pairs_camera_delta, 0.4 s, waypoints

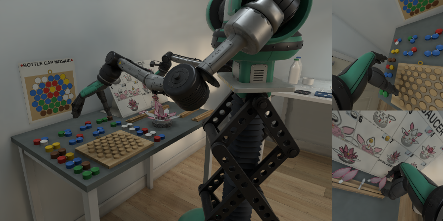R -52 -113 1479, 10 97 22, -66 -10 74, 22, tips 15 21 124, 16 73 125, 7 43 74, -10 40 66, -22 40 59. L -272 11 921, 0 95 32, 100 0 0, 96, tips 15 12 123, 21 -106 124, 4 -106 125, -13 -107 122, -28 -104 102. Base. Camera 476, 1 -95 -32

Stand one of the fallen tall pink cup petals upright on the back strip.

R: position x=+3 y=+5 z=+7 rotation rx=+1.2 ry=+23.5 rz=+12.7 grip=+1 thumb thumb_x=+0 thumb_y=-1 thumb_z=+0 index index_x=+0 index_y=+1 index_z=+0 middle middle_x=+0 middle_y=+0 middle_z=+0 ring ring_x=+0 ring_y=+0 ring_z=-1 little little_x=+0 little_y=+0 little_z=-1 | L: position x=+0 y=+0 z=+0 rotation rx=+0.0 ry=-0.1 rz=+0.1 | base forward=+0 left=+0 turn_left=+0.0
